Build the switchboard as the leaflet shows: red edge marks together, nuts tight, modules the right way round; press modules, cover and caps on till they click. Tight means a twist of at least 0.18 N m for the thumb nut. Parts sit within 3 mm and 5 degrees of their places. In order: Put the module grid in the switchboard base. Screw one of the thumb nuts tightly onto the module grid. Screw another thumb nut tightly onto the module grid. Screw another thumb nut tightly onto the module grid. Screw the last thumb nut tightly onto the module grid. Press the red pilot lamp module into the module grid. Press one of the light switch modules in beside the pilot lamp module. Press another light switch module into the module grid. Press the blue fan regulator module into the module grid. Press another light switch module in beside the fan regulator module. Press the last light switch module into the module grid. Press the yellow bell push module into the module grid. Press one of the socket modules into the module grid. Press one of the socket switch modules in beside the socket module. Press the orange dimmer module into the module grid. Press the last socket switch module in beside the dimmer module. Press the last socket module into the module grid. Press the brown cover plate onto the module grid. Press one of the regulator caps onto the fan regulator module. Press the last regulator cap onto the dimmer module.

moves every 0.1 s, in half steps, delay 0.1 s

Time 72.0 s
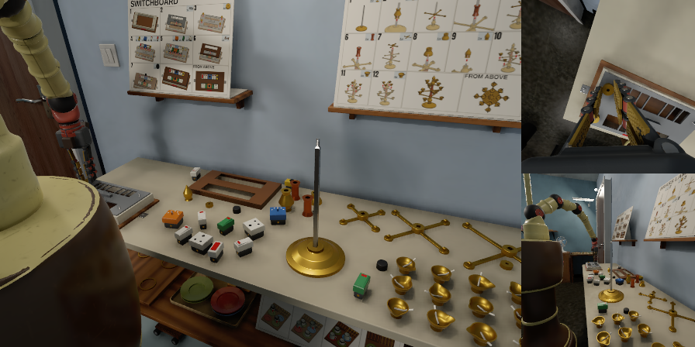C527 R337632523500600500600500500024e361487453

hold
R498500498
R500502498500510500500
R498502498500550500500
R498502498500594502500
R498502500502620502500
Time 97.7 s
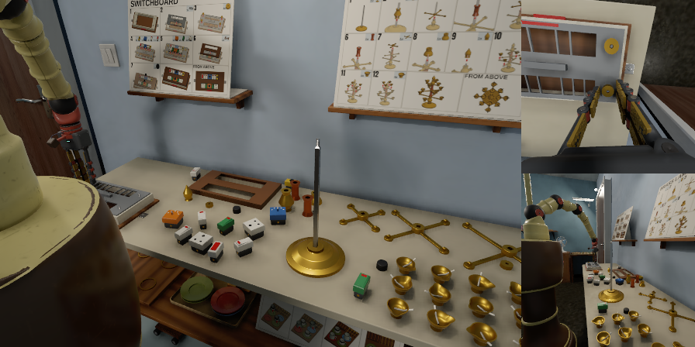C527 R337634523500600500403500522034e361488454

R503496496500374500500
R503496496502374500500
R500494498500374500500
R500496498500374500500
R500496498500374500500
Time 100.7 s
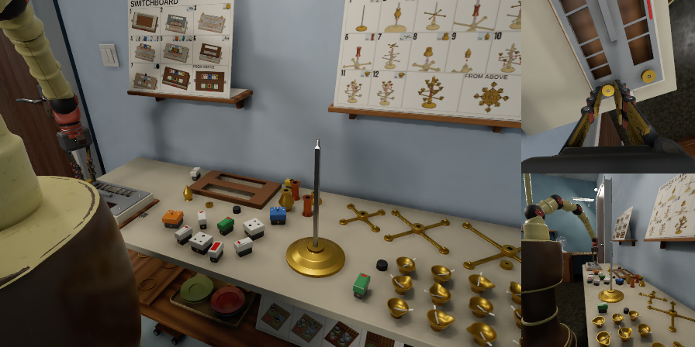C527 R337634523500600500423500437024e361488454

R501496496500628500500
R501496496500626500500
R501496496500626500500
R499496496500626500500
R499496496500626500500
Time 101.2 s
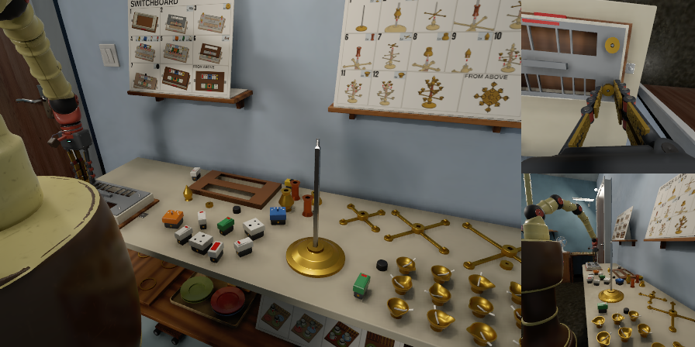C527 R337634523500600500415500553024e361488454

R499496496500626500500
R499496496500626500500
R499496496500626500500
R498496498500626500500
R500496498502626500500
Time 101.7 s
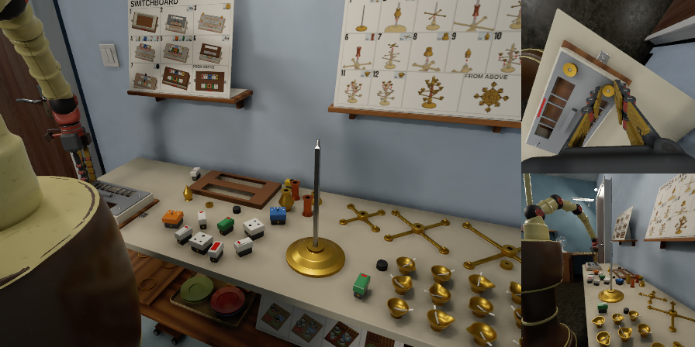C527 R337634523500600500499500600025e361488453

R500496498502618500500
R503496496502576500500
R500496498500530500500
hold
hold
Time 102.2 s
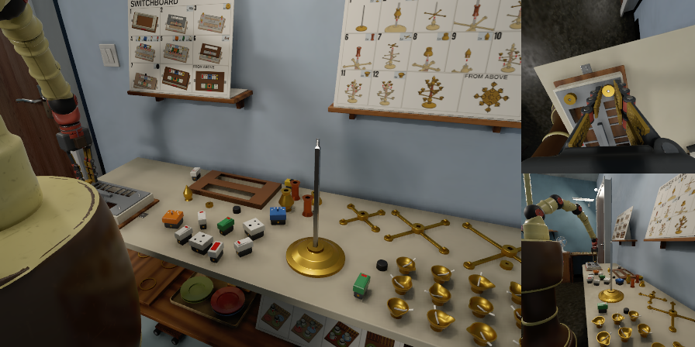C527 R337634523500600500561500579024e361488453

R500496498500500502515
R500496498500500502509
hold
hold
hold
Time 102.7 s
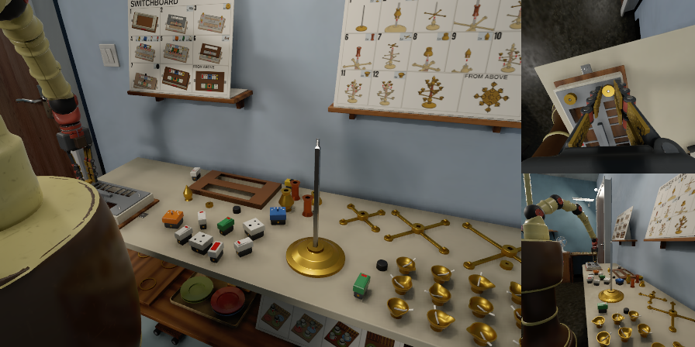C527 R337634523500600500561500579027e361488453

R503496496
hold
R503490496
R500484498
R500470498
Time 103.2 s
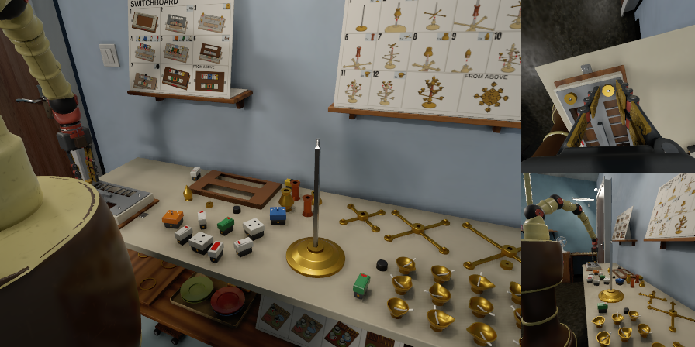C527 R337633523500600500561500579033e361487453

R505460495502496500500
R520454492502484500500
R540458484500468500505
R570470478498448500500
R594482470498430500500
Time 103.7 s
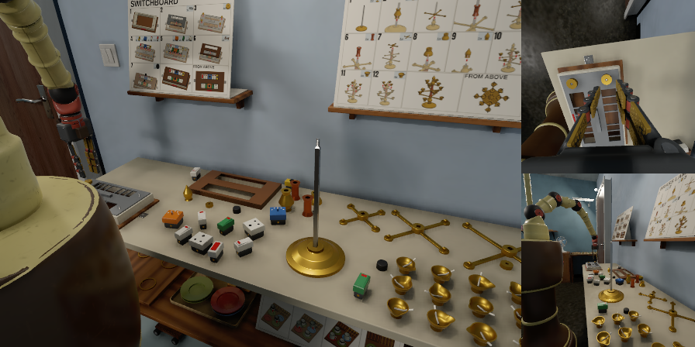C527 R342624521499600501548500588033e364480451

R609492467500416500500
R613494468500410500500
R614496464500408498500
R612498462500408498500
R612496464500408498500
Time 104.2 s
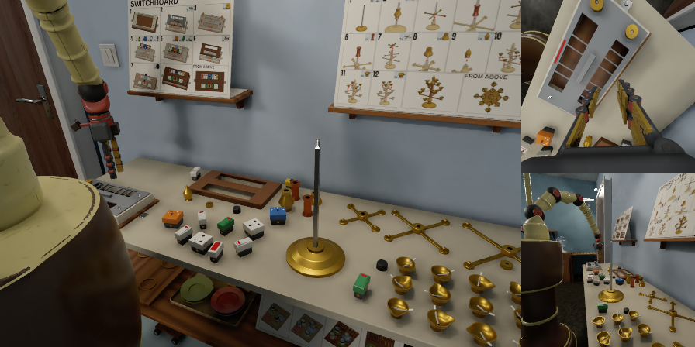C527 R370623514499600500474499597038e379472449

R613492466498408498500
R616492465498408498500
R616496461500406498500
R618498461500406498500
R619496466500408498500
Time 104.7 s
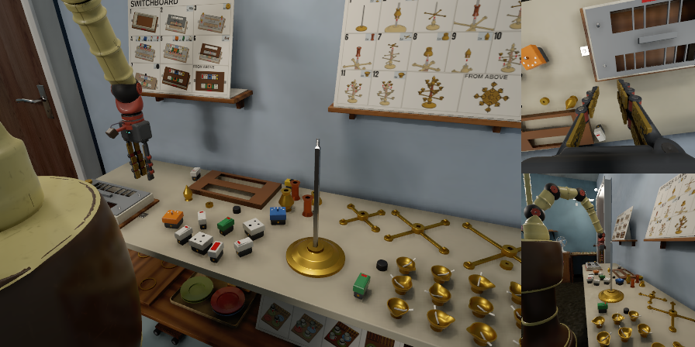C527 R400623505499600500411499546038e396467446

R619496468498408498500
R618496465498408498500
R616496465500408498500
R614496464500408498500
R607500465500412498500
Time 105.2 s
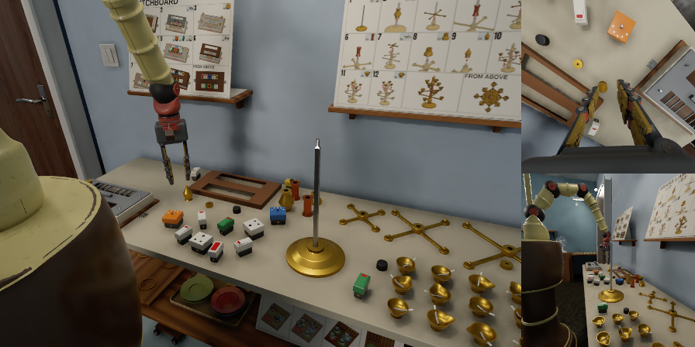C527 R430623498499600500406500467038e414465442

R596506469498422498500
R573518474498440498500
R548528483500458498500
R524536491500478498500
R509538496
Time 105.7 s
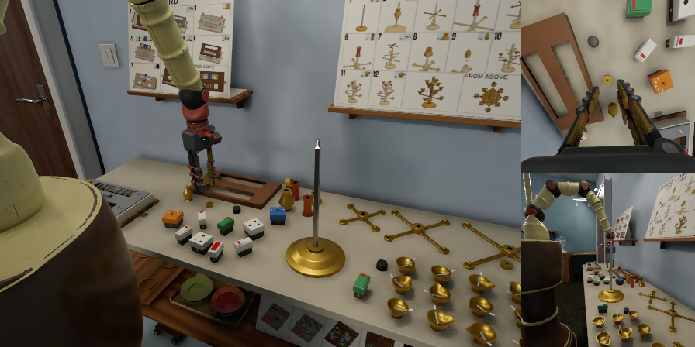C527 R450629492499600500438500422038e429470440

R502528500
R500516500
hold
R499500496500500500500
hold
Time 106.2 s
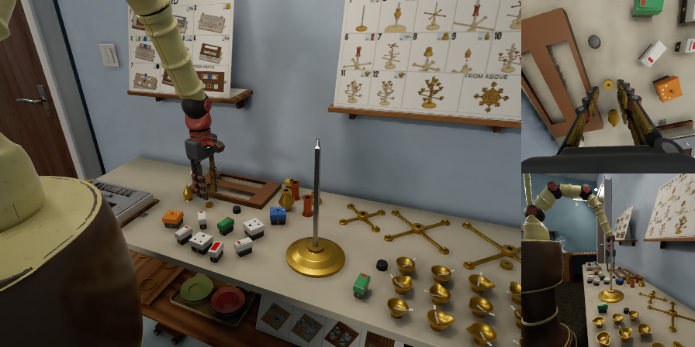C527 R450633492500600500438500422038e429474442

hold
hold
hold
R498498500
hold
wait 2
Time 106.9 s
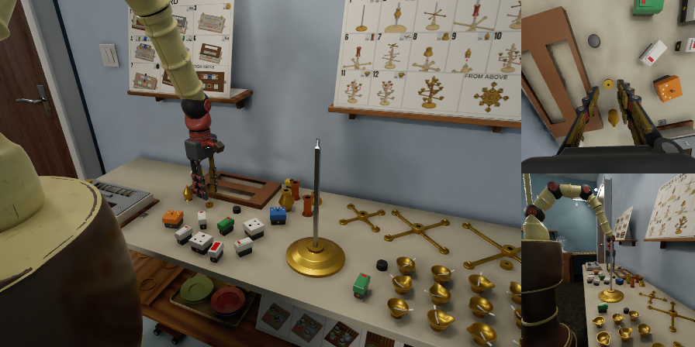C527 R450634492500600500438500422038e429474442

R498504498
R499512496
R497524495
R498532500
R498534500
R498530498
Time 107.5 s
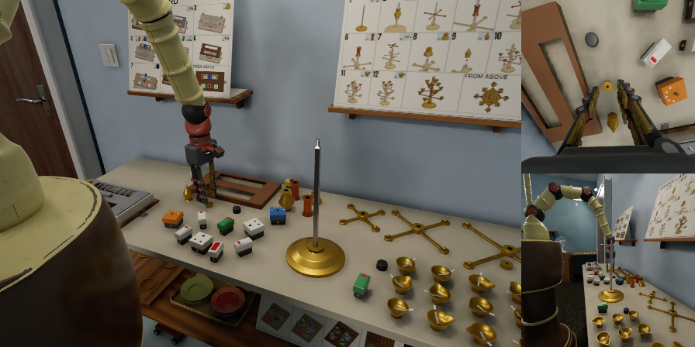C527 R450639492500600499438500422038e430478444

R498518498
R498510498
hold
hold
R500496498502498500477
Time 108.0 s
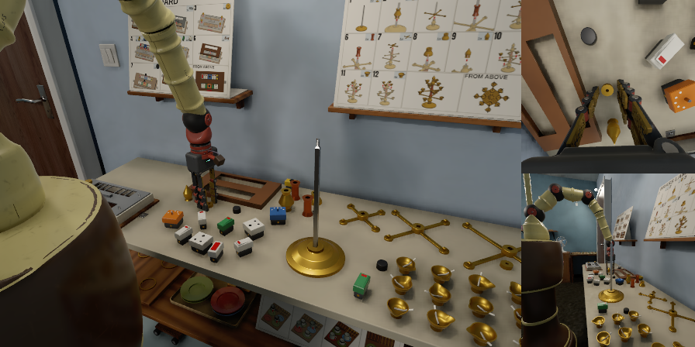C527 R449644492500600499438500422038e430482445

hold
R500496498500500500500
hold
hold
hold
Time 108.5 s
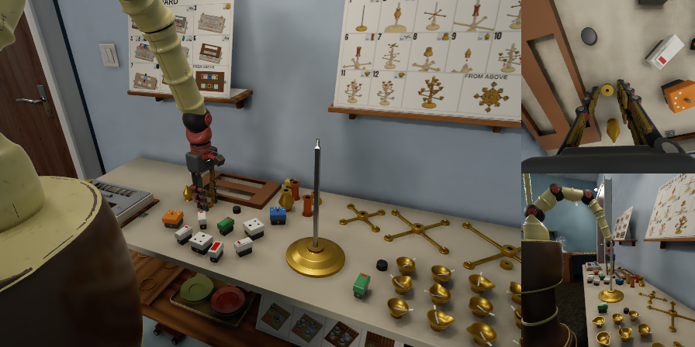C527 R449644492500600500438500421036e430482445

hold
hold
hold
hold
R500496498
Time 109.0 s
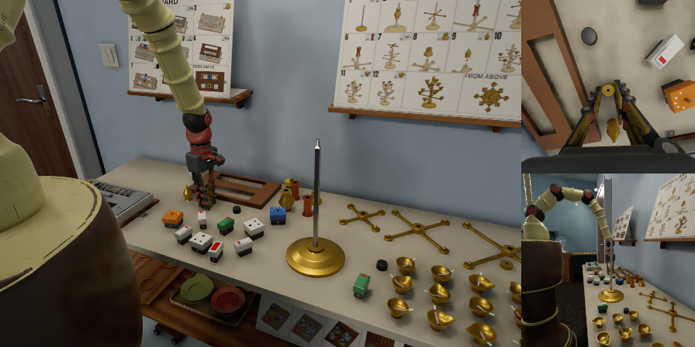C527 R449644492500600500438500421024e430482445

R500488498
R500476498
R500462500
R498454498
R498456498
R500468498
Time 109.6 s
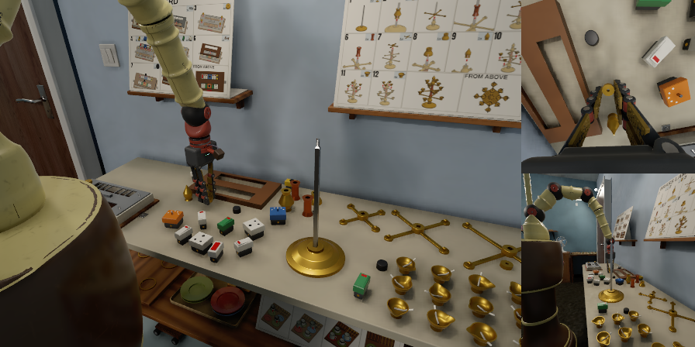C527 R449638492500600500438500421024e429477443

R500484498
R500494498
hold
hold
R501488496
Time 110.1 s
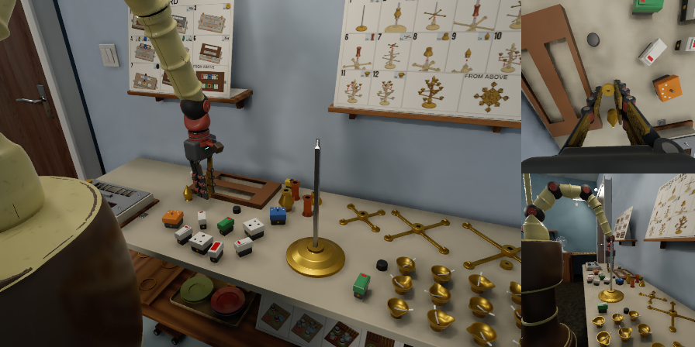C527 R449634492500600500438500421024e429474442

R499476496
R493460496500494500500
R483452494500486500500
R461454492500466500500
R438464485500446500500
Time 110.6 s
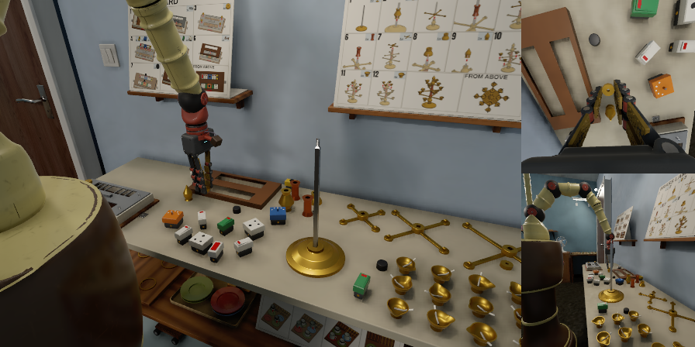C527 R448627492500600500442500419024e427469439

R412478482500426500500
R392490478500412500500
R384496476500404502500
R387496474500402502500
R389496473500404502500
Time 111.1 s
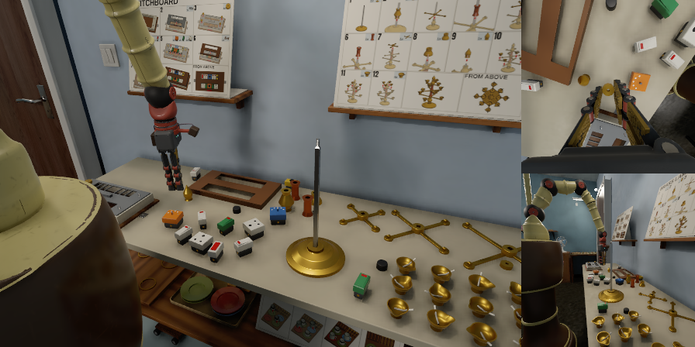C527 R425623487501600500504500400024e413461437

R386500468500404502500
R385498474500402502500
R387498474500404502500
R398502479500414502500
R416508483500428502500
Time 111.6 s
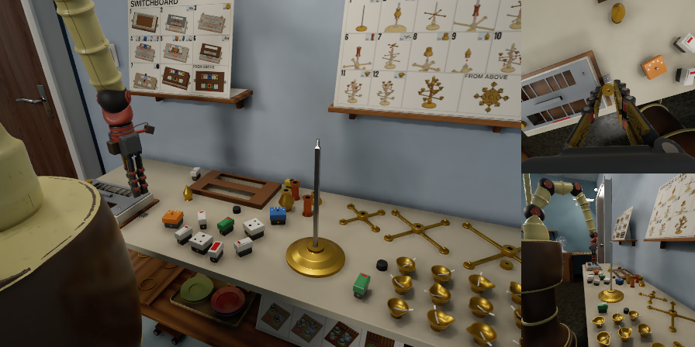C527 R396623480501600500579499439024e395458436

R443518488500450502500
R469524493500470502500
R487524495
R496514497500496502500
R501506496
